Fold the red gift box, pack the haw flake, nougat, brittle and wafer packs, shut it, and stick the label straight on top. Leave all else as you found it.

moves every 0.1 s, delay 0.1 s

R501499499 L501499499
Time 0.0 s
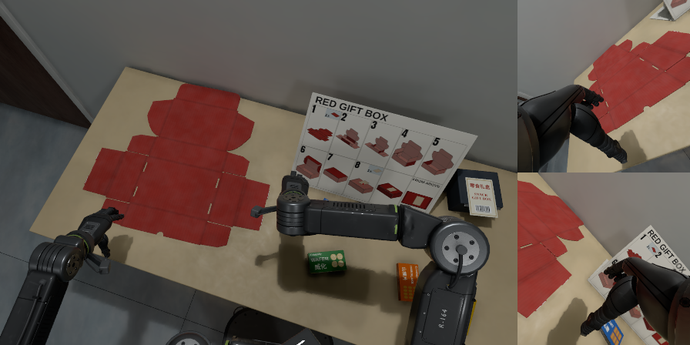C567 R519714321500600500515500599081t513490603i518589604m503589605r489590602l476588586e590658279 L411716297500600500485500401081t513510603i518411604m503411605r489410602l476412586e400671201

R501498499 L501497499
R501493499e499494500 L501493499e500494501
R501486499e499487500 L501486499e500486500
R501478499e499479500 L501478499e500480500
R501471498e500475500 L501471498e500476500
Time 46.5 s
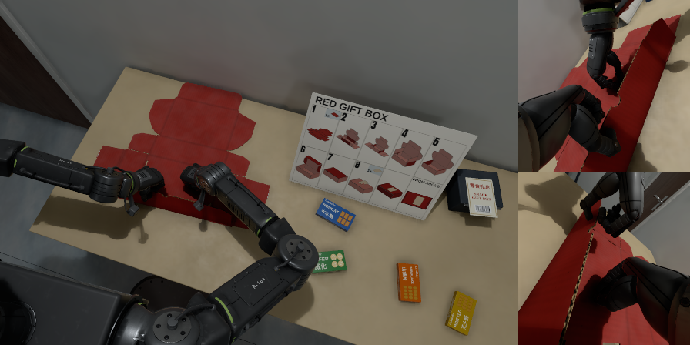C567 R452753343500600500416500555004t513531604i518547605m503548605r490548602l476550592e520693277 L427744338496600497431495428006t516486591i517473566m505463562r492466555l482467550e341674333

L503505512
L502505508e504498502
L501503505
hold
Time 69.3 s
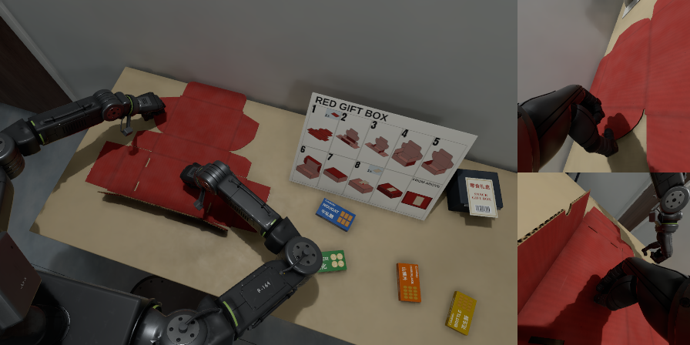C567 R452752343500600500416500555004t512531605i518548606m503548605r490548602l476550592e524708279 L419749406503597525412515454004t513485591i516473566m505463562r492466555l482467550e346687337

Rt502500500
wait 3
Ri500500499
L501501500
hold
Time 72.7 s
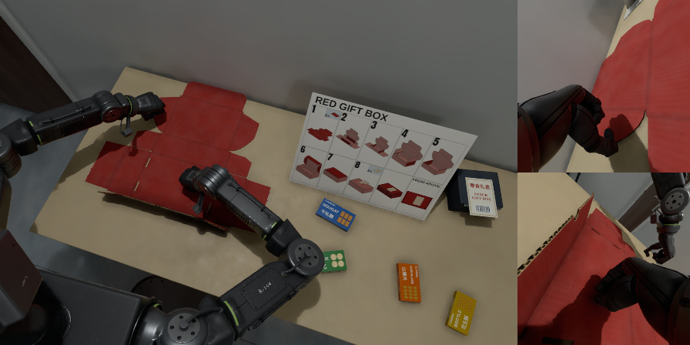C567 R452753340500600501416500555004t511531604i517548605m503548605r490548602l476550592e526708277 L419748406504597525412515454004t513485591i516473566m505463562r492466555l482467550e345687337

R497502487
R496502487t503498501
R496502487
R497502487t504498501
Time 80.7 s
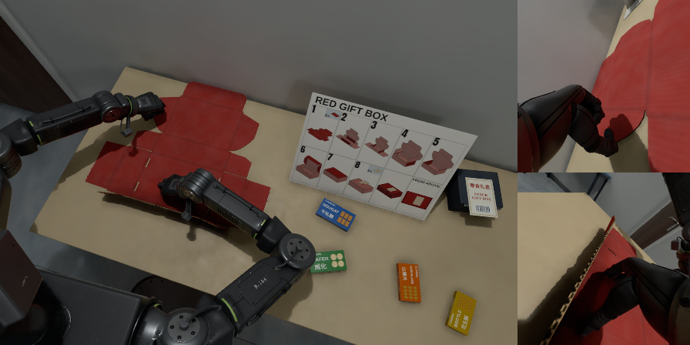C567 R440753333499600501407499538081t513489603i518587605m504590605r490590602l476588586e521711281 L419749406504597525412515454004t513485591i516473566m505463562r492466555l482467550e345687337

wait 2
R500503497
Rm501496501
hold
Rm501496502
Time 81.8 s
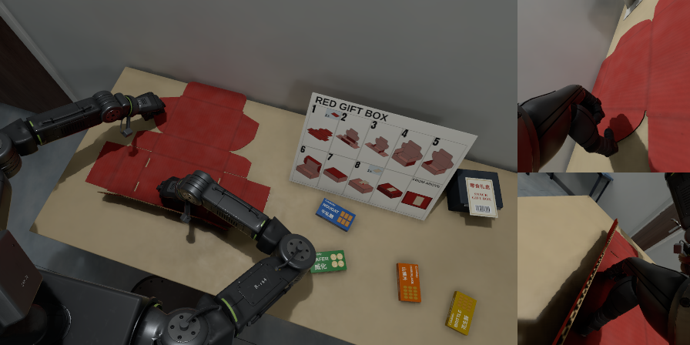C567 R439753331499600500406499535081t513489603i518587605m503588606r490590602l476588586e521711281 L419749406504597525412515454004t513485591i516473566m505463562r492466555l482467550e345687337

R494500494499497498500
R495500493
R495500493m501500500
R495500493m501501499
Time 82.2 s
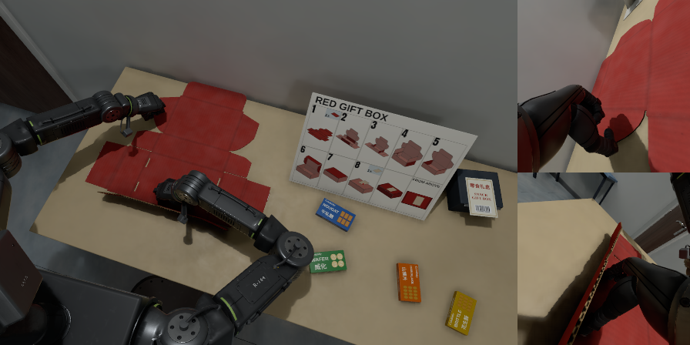C567 R437752330501600499405501532081t513489603i518587605m504586606r490590602l476588586e520711282 L419749406504597525412515454004t513485591i516473566m505463562r492466555l482467550e345687337

R495501492m501502499
R496500492
R496500492m500502500
R497500492m500502500
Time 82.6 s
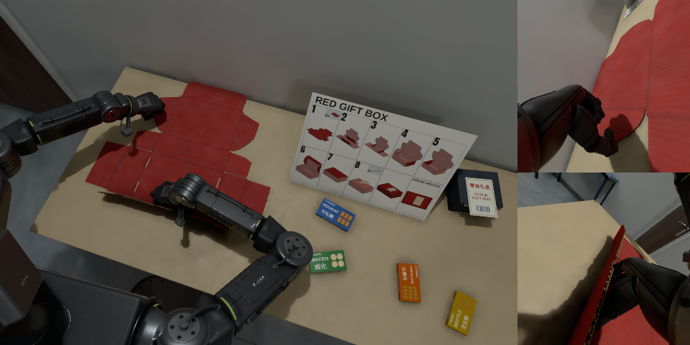C567 R435752327501600499405501532081t513489603i517587605m505588605r490590602l476588586e520712282 L419749406504597525412515454004t513485591i516473566m505463562r492466555l482467550e345687337

R497500492m499501500
R498500492i501503499m499501500
R498500492
R498500492i501503499m499500500
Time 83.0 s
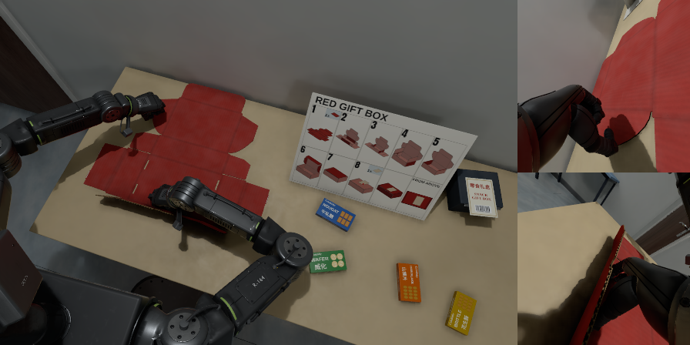C567 R434752325501600499405501532081t513489603i517588605m504590605r490590602l476588586e520712282 L419749406504597525412515454004t513485591i516473566m505463562r492466555l482467550e345687337

R498500492
R498500492
R498500492
R498500492
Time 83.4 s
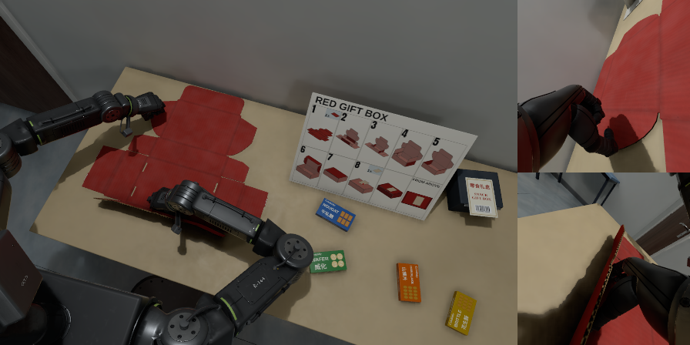C567 R434752323501600499405501532081t513490603i517590604m503590605r490590602l476588586e520713281 L419749406504597525412515454004t513485591i516473566m505463562r492466555l482467550e345687337

R498500492
R498499492i501500500
R497499492
R497499492i501499500
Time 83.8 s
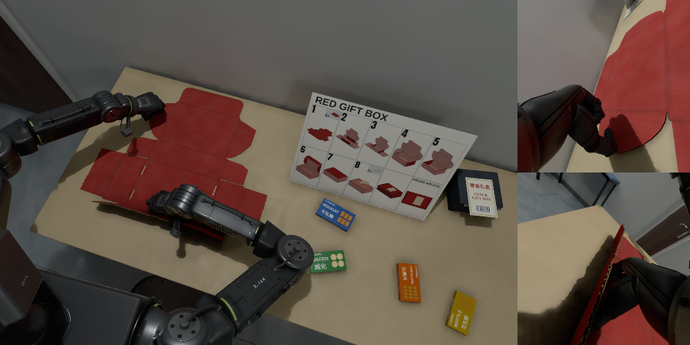C567 R433752320501600499405501532081t513490603i518590604m503590605r490590602l476588586e520713280 L419749406504597525412515454004t513485591i516473566m505463562r492466555l482467550e345687337

R497500492
R498500492
R498500492
R498500492
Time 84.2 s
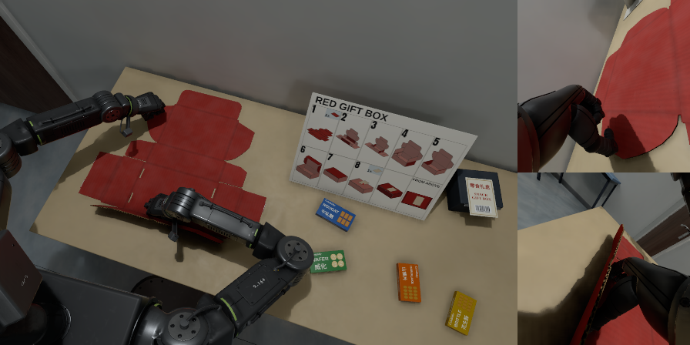C567 R432752318501600499405502532081t513490603i518589604m503590605r490590602l476588586e520714280 L419749406504597525412515454004t513485591i516473566m505463562r492466555l482467550e345687337

R498500493
R498500494
hold
Ri500499500
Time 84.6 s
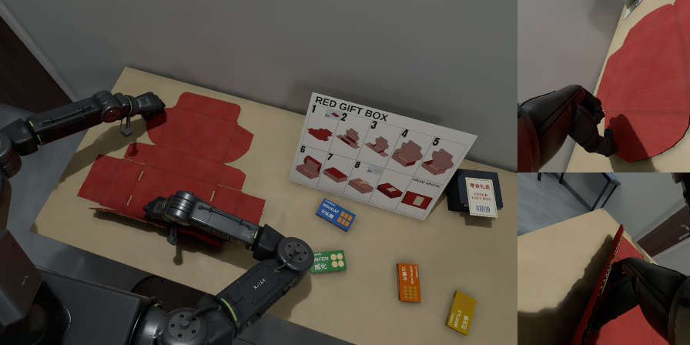C567 R432752316501600499405501532081t513490603i518589604m503590605r490590602l476588586e520714279 L419749406504597525412515454004t513485591i516473566m505463562r492466555l482467550e345687337

hold
Ri500499500m501500500
Ri500496501
Ri499494502
R501499500i499493502 L499499499499500500500
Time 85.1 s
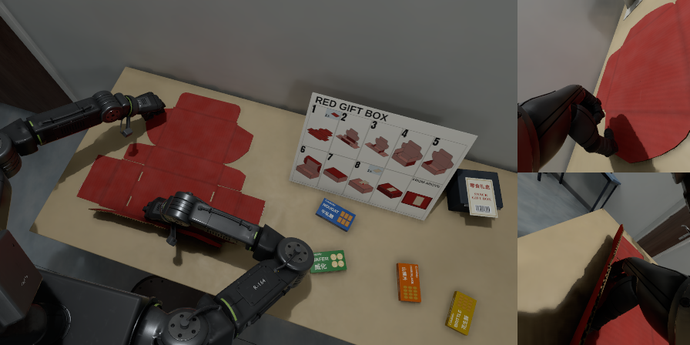C567 R432752316501600499405501532081t513490603i518586604m504590605r490590602l476588586e520714279 L419749406504597525412515454004t513485591i516473566m505463562r492466555l482467550e345687337

R502498502500501501500i500494502 L498500499498501501500
R503497507i500503500 L495501499496502501500
R504496511501502501500i501507499 L493502499494504502500
R505495514501502501500m499500500 L491502499493505502500
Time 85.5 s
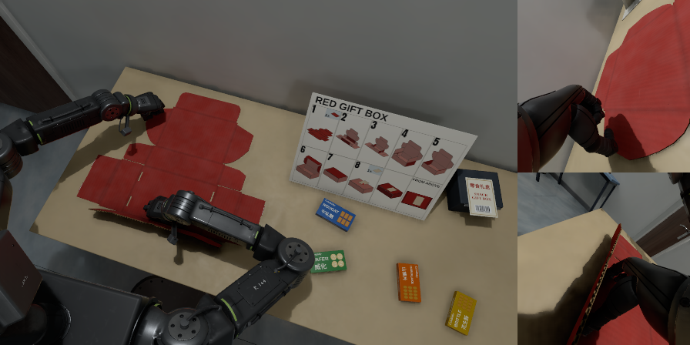C567 R432752318500600499406500533081t513489603i517586605m504590605r490590602l476588586e521714279 L418749406503598521411513456004t513485591i516473566m505463562r492466555l482467550e346688336

R506494514501502501500i500503499 L490503499492505502500
R507494515501502501500 L490503499492505502500
R507495515501502501500 L490502499491505502500
R508496515 L491502499491505502500
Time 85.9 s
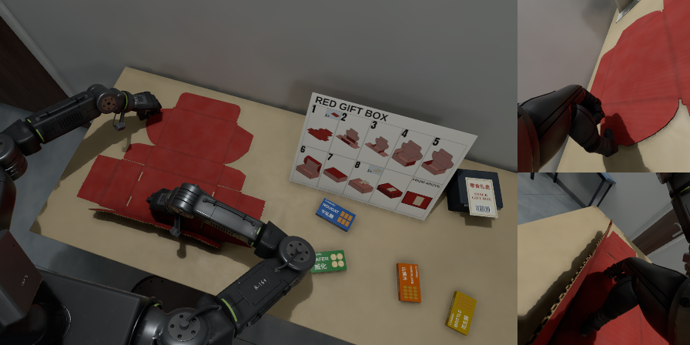C567 R435750323499600500407499536081t513489603i518589604m503590605r490590602l476588586e521712280 L414750406502599512409506460004t513485591i516473566m505463562r492466555l482467550e347690336

R508498515 L491503499491506502500
R509499515 L492505500492506503500
R508500515 L493507499494506503500
R508500513 L495509498495506504500
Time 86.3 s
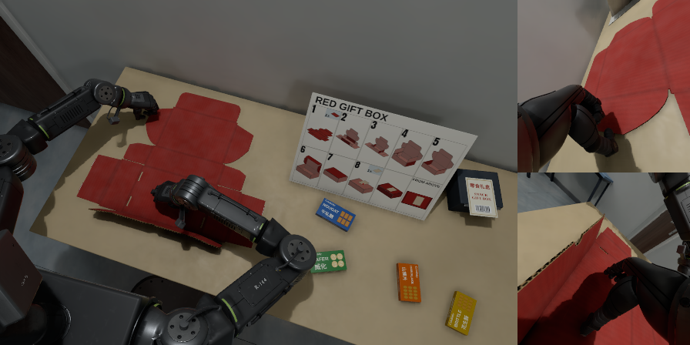C567 R437750329499600500407499536081t513489603i517589604m503590605r490590602l476588586e521711281 L411752406500600502406500466004t513485591i516473566m505463562r492466555l482467550e352692337

R507501512 L497509497497505504500
R505502508 L498508498498505503500
R503504505 L499507498499504503500
R501504501
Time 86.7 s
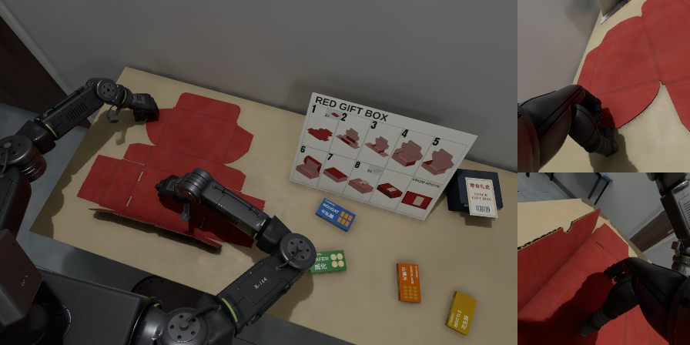C567 R439750332499600500407499536081t513489603i517589604m503590605r490590602l476588586e521711281 L410755406496600498404496472004t513485591i516473566m505463562r492466555l482467550e357694337

hold
hold
hold
hold
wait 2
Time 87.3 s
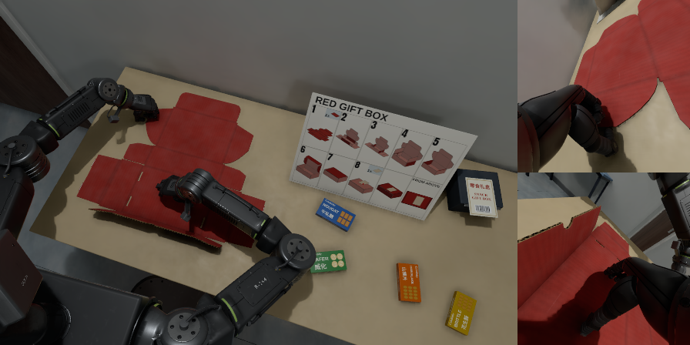C567 R439751333499600500407499536081t513489603i517589604m503590605r490590602l476588586e521711281 L410756406495600498404494473004t513485591i516473566m505463562r492466555l482467550e358694338

L499498498
hold
hold
L500499498
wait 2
R500502499
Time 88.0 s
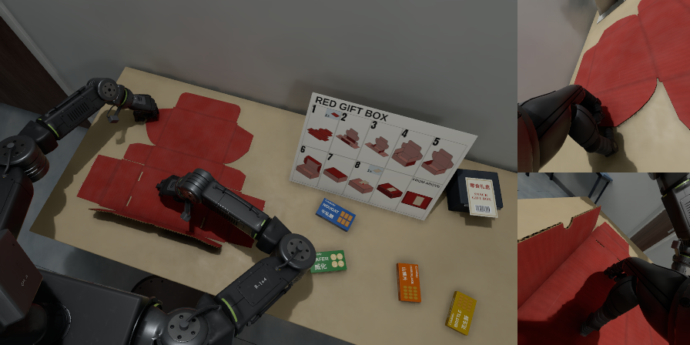C567 R439751332499600500407499536081t513489603i517589604m503590605r490590602l476588586e521711281 L410756405495600498404494473004t513485591i516473566m505463562r492466555l482467550e357694338

R500505499
R499508499
R499510499
R499510499
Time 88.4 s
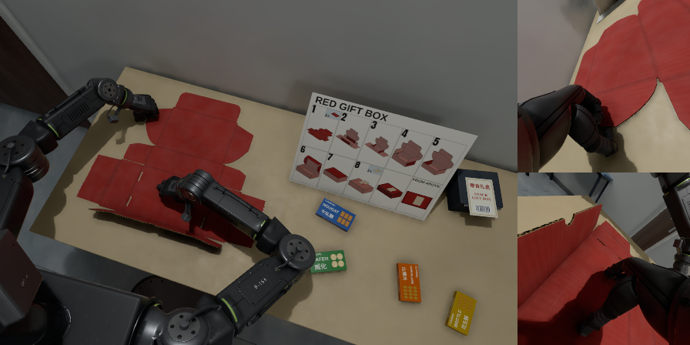C567 R439753333498600501407498536081t513489603i517589604m503589605r490590602l476588586e521712281 L410756405495600498404494473004t513485591i516473566m505463562r492466555l482467550e357694338

R500512499
R500510500m501500501
R500509500
R501508500m501501502
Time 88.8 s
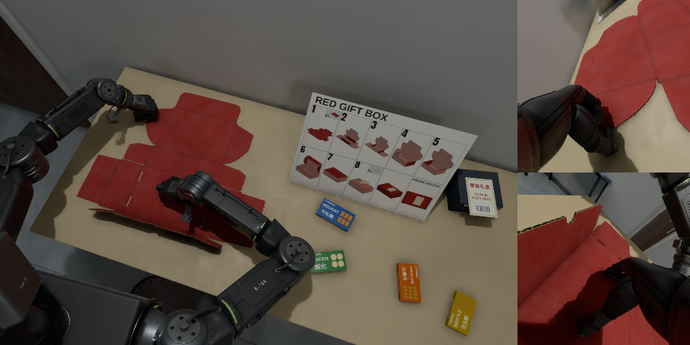C567 R439753333497600502407497536081t513488603i517589604m503589604r490590602l476588586e521712280 L410756405495600498404495473004t513485591i516473566m505463562r492466555l482467550e358694337

R501508499t500502501
Rt500503501
Rt499503501m500501502
R500508499
Rm500501502
R500508499t499503501
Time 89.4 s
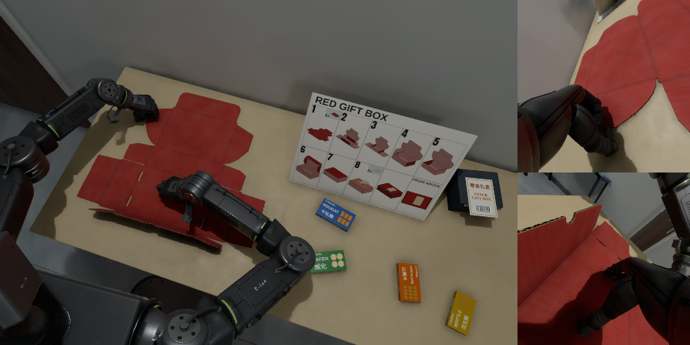C567 R439753333497600502407496536081t513489603i517589604m503589605r490590602l476588586e521712280 L410756405495600498404494473004t513485591i516473566m505463562r492466555l482467550e358694337

hold
R500507499
hold
Rt499503501
R500508499m500502501
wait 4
L500501500
hold
L499502500
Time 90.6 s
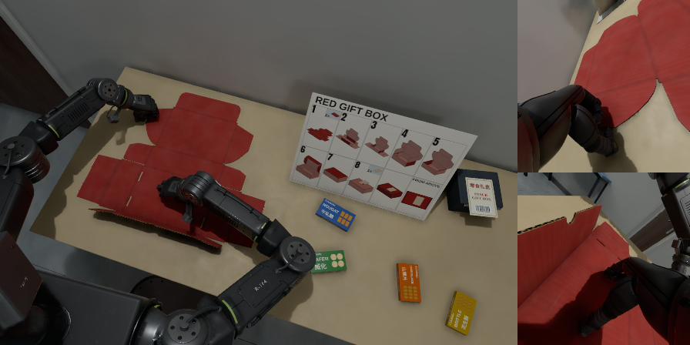C567 R439753333497600502407496536081t513489603i517589604m503590606r490590602l476588586e521712280 L411756405495600498404494473004t513485591i516473566m505463562r492466555l482467550e358694338

hold
Rm500501500 L499502499
hold
hold
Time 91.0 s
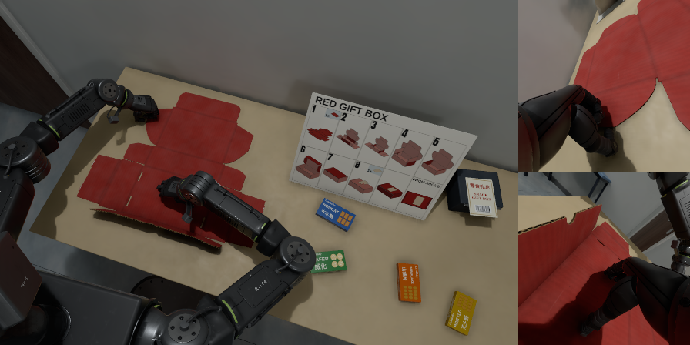C567 R439753333497600502407497536081t513489603i517589604m503590605r490590602l476588586e521712280 L410757405495600498404494473004t513485591i516473566m505463562r492466555l482467550e358694337

L499501500
L500501500
L500502500
hold
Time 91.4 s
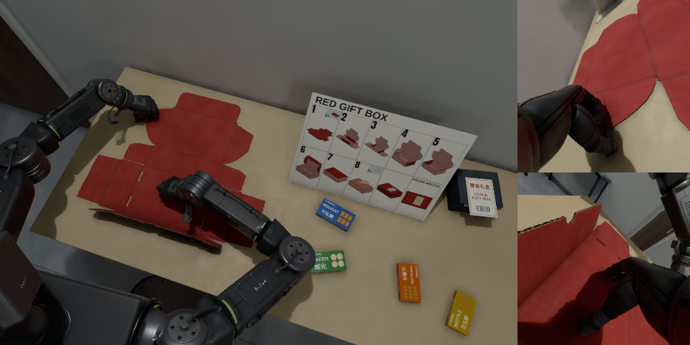C567 R439753333497600502407497536081t513489603i517589604m503590605r490590602l476588586e521712280 L410757405495600498404494473004t513485591i516473566m505463562r492466555l482467550e358695337

Rt499503501
L500501499
Rm500501502
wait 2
L499501500
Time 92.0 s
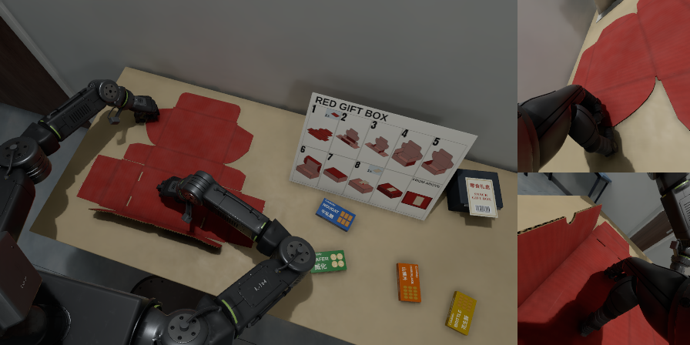C567 R439753333497600502407497536081t513489603i517589604m503590605r490590602l476588586e521712280 L411757405495600498404494473004t513485591i516473566m505463562r492466555l482467550e359695337

hold
hold
L500502501
hold
L500502502
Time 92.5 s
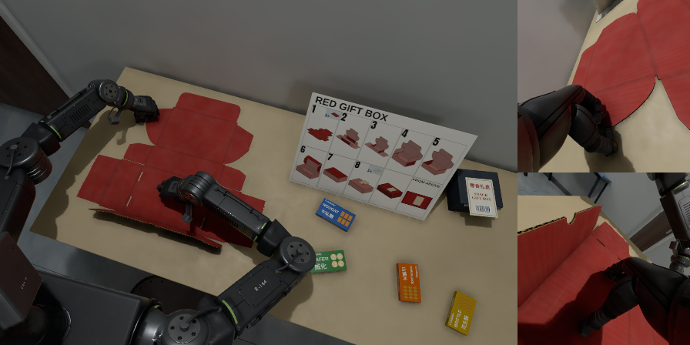C567 R439753332497600502407496536081t513490603i517589604m503590606r490590602l476588586e521712280 L410758405495600499404494473004t514485590i516473566m505463562r492466555l482467550e359695337

Rm501501500
L500502502
hold
L499501501
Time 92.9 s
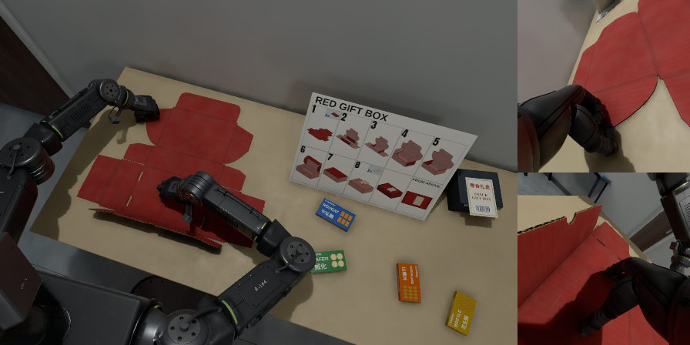C567 R439753332497600502407497536081t512489603i517589604m503590605r490590602l476588586e521712280 L411758406495600498404494473004t514485590i516473566m505463562r492466555l482467550e361695337

Rt500503501
hold
Rm501500501
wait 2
L500501499
L501501499
hold
L502501499
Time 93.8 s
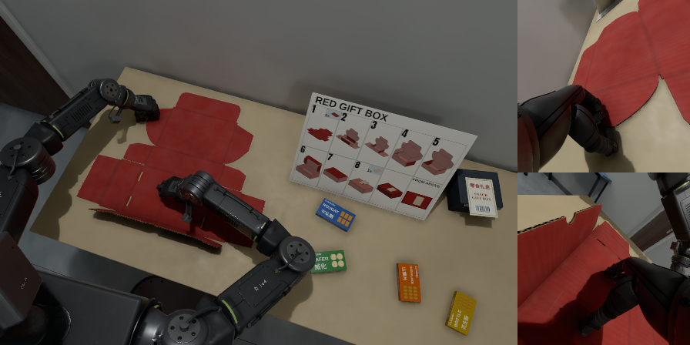C567 R439753333497600502407497536081t513489603i517589604m504590605r490590602l476588586e521712280 L411758406495600498404494473004t513485590i516473566m505463562r492466555l482467550e361695337

hold
L502501499
Rm500500502 L502501498
hold
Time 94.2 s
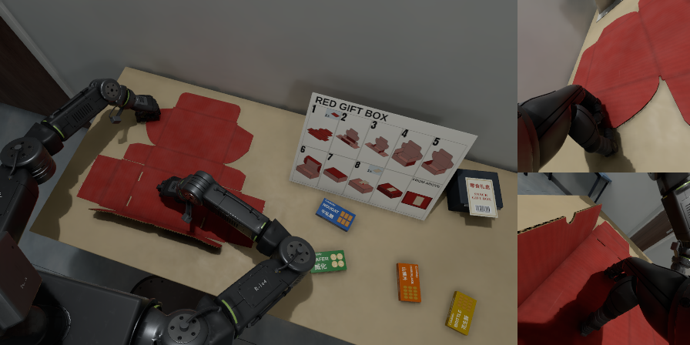C567 R439753333497600502407497536081t513489603i517589604m504590605r490590602l476588586e521712280 L411758406495600498404494473004t513485590i516473566m505463562r492466555l482467550e361695337

L502501498
hold
L502501499
L502501499
